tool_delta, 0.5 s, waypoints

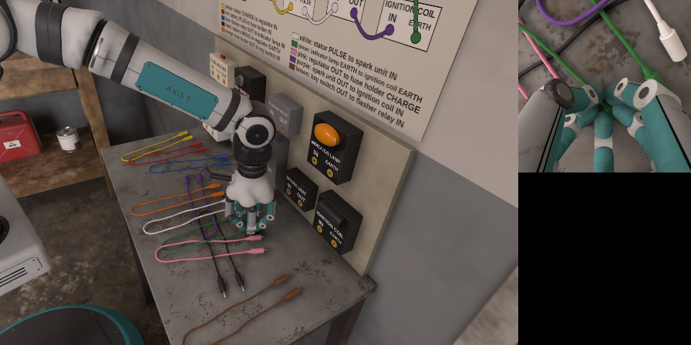R 5 530 524, 0 100 0, 92 0 38, 15, tips 0 -15 147, 14 -5 146, 10 12 147, -10 12 148, -13 -4 146. Base. Camera 553, 3 59 80, 100 -5 0

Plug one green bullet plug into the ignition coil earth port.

R500501505500500500486t500500500i500500500m492499496r508498496l500500500
